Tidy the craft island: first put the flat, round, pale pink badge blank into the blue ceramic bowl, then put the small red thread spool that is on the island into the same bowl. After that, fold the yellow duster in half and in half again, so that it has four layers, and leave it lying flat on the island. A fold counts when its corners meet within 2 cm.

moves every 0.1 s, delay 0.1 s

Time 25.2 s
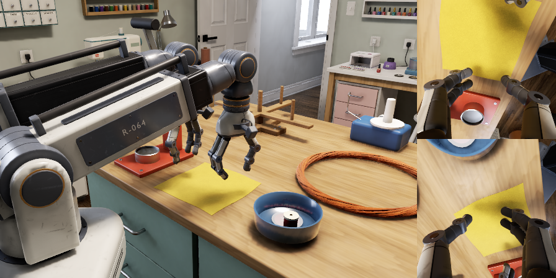C522 R517599447500600500411500455050t500466646i512533647m488533647e497543433 L486598470500600500443500418050t500535646i512467647m488467647e465540456

L507501509500513500500
L503500504500508500500
hold
hold
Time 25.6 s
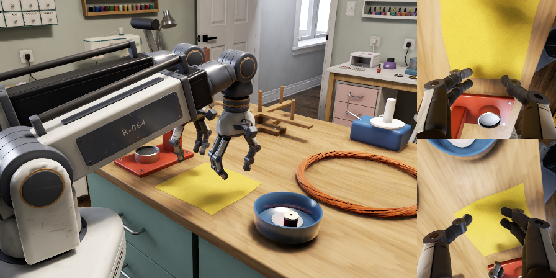C522 R516599447500600500411500455050t500466646i512533647m488533647e496543433 L488598472500600500433500426050t500535646i512467647m488467647e468541459

R499508500 L496507503501499499500
R498518500 L494516507
R497525500499499499500 L494525507
R497525500 L497526503
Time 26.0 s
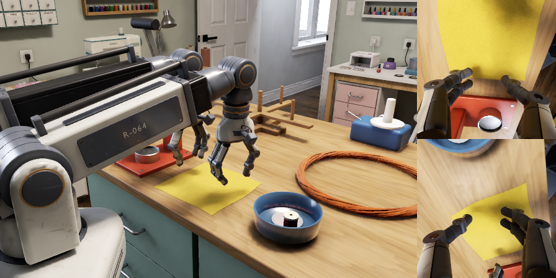C522 R516606448500600500411500455050t500466646i512533647m488533647e496548433 L487606474500600501433501425050t500535646i512467647m488467647e466546460

R498521500 L499522500
R499514500 L499516500
R499510499 L499511500
R499507499 L499508500
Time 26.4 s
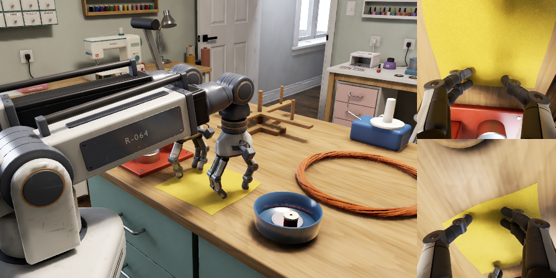C522 R516613448501600499411500454050t500466646i512533646m488533647e495554433 L487613475500600501433501425050t500535646i512467647m488467647e466553460

R499504499 L499503499
hold
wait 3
Rt500504500i500497501m500496501 Lt500495500i500504500m500504500
Rt500505500i500496501 L500500500i500505500m500505500
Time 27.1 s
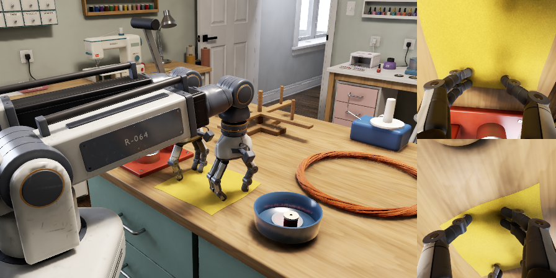C522 R516613448500600499411500454050t500466646i512533646m488532646e495555433 L487613475500600501433501425050t500534646i512467647m488467647e466553460

Rt500505500i500496500m500495500 Lt500495500i500505500m500505500
Rt500505500i500495500m500495500 Lt500494500i500505500m500505500
Rt500505500i500495500m500494500 Lt500494500i500505500m500505500
Rt500505500i500495500 Lt500494500i500505500m500505500
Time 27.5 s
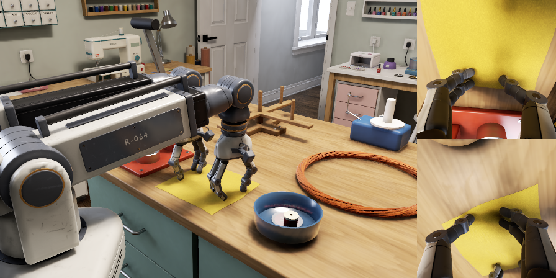C522 R516613447500600499411500454041t500471646i512529646m488529647e495555433 L487613474500600501433501425039t500529646i512473647m488472647e466553460

Rt500505500i500495500m500495500 L499500500t500494500i500505500m500505500
Rt500505500i500495500m500495500 Lt500494500i500505500m500505500
Rt500505500m500495500 Lt500494500i500505500m500505500
Rt500505500i500495500m500495500 Lt500494500i500506500m500505500
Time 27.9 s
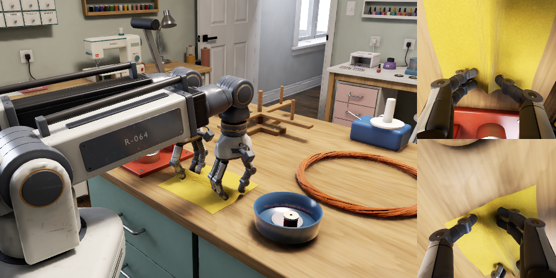C522 R516613448500600500411500455031t500477646i512525646m488524647e495555433 L487613474500600500433501425026t500521646i512479647m488479647e466553460

Rt500505500m500495500 Lt500494500i500506500m500505500
Rt500505500i500495500m500495500 Lt500494500i500506500m500505500
Rt500505500m500495500 Lt500494500i500506500m500505500
Rt500505500i500495500m500495500 Lt500495500i500506500m500505500
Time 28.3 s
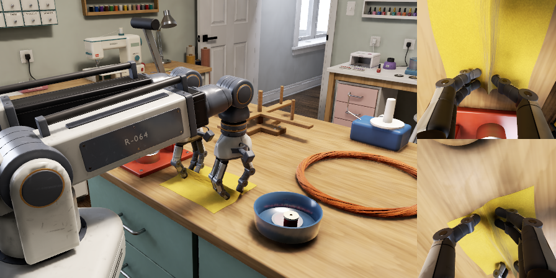C522 R516613448501600500411500455021t500483646i512521646m488520647e495555433 L487613474500600500433501425013t500515646i512485647m488484647e466553460

Rt500505500m500495500 Lt500495500i500506500m500505500
Rt500505500i500495500m500495500 Lt500495500i500506500m500505500
Rt500505500m500495500 Lt500495500i500506500m500505500
Rt500505500i500496500m500495500 Lt500495500i500506499m500505500
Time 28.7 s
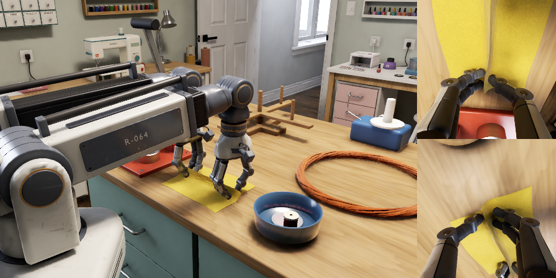C522 R516613448501600500411500454011t500488645i512517646m488516647e495555433 L487613474501600500433501425002t500510646i512491647m488490647e466553460

R500502499500500500500t500505500i500495500m500495500 Lt500494500i500507499m500505500
Rt500505500m500494500 Lt500499499i500507499m500505500
Rt500501500i500495500m500499500 Li500503499m500506500
Ri500495500 Lm500507499
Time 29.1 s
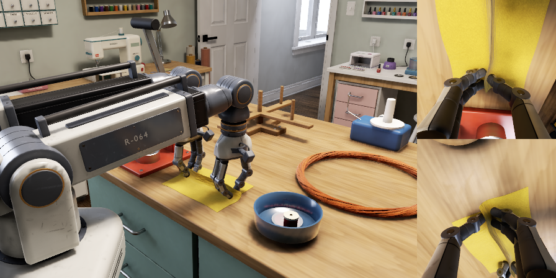C522 R516613448500600500411500454006t500491646i512513647m488515647e495554433 L487613474501600500433501425000t500510647i512493648m488494648e466553460

Ri500495500 Lt500495498i500505498m500503498
Ri500495500 Lt500491497i500507497m500504497
Ri500495500 Lt500488495i500510496m500506496
Ri500494500 Lt500488495m500507497
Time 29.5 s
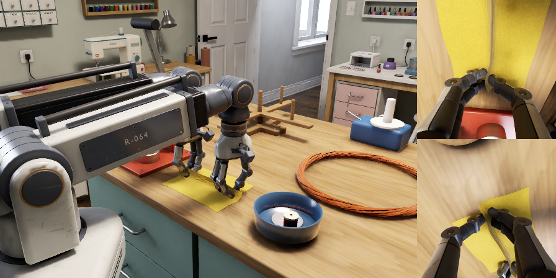C522 R516613448500600500411500454004t500491646i512509647m488515647e495554433 L487613474501600500433501425000t500509646i512493648m488495647e466553460

R500502500t500501499i500499499
Rt500505498i500497498m500496498
Rt500508497i500495498m500493498
Rt500509496i500493497m500492497
R500501499m500493498
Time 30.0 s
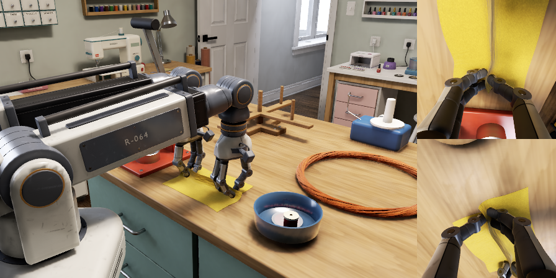C522 R516613448500600500411500454001t500493645i512508646m488513646e495555433 L487613474501600500433501425000t500509646i512494647m488495647e466553460

R500497499500501500500 L499497501
R500493499 L499494501
R500490499500501500500 L498490500
R500487499 L498487500
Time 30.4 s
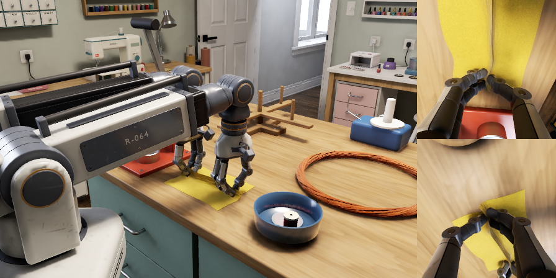C522 R516611448500600500411500455000t500493645i512508646m488512646e495553433 L487611474500600501433501425000t500509646i512494647m488495647e466552460

R501484500 L499485501501501498500
R502482501 L501483503503502495500
R503479503501500498500 L502479504505503492500
R504476504502500496500 L504476506506504490500
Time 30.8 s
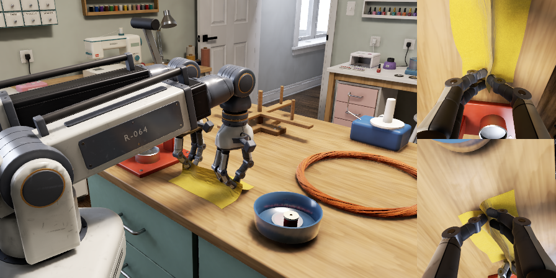C522 R517604449502600501411502455000t500493645i512508646m488512646e496548434 L489604476508600505432509428000t500509646i512494647m488495647e463547459

R506474505502500495500 L507474508507505488500
R508474508502500495500 L510474512508505487500
R512476511502500496500 L514476515509505487500
R514480513503500495500 L518480518509506488500
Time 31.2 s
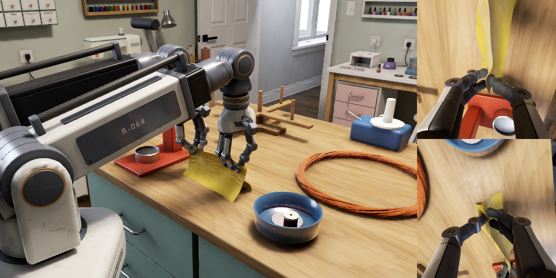C522 R520595452507600503411508455000t500493645i512508646m488512646e496541435 L493595480523596513430526433000t500509646i512494647m488495647e458540458

R517485515504500494500 L522484521509506488500
R517489517504499492500 L524488524510506487500
R519492518504498491500 L525493525511506486500
R519495519504498491500 L526496526511505486500
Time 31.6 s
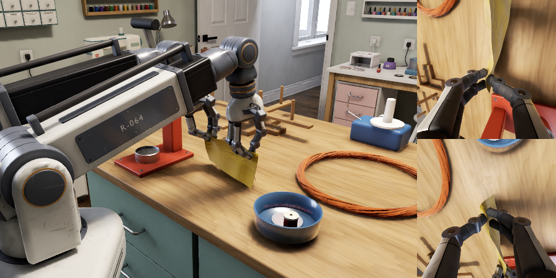C522 R528591459517598509413519455000t500493645i512508646m488511646e498538439 L504591489541589522431546444000t500509646i512494647m488495647e458541461

R519498518505499491500 L526498526512505486500
R519499518505499491500 L526498527512505486500
R518499517505499490500 L525499525512505486500
R517499517505500491500 L524499524511504487500
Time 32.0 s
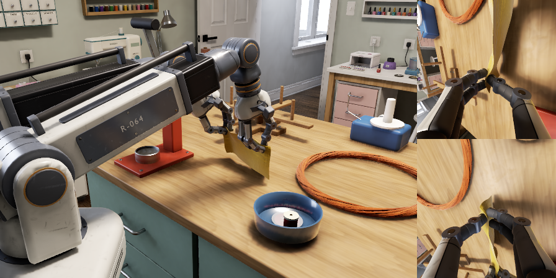C522 R537591467529595515417532455000t500493645i512508646m488511646e500539442 L515590500558575531438566457000t500509646i512494647m488495647e459547466

R514499514504500493500 L520499521510504490500
R512499511503500494500 L516498517509503491500
R509499507502500495500 L511499512507502493500
R505499504502500497500 L506499508505501495500
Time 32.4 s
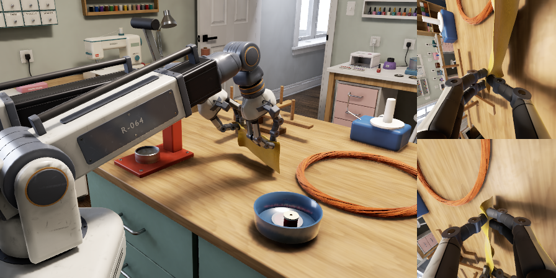C522 R542591472537591519420541457000t500493645i512508646m488511646e501541445 L523591506568564536445577468000t500509646i512494647m488495647e461553469

R502499501 L503498505
L500498503502500499500
hold
hold
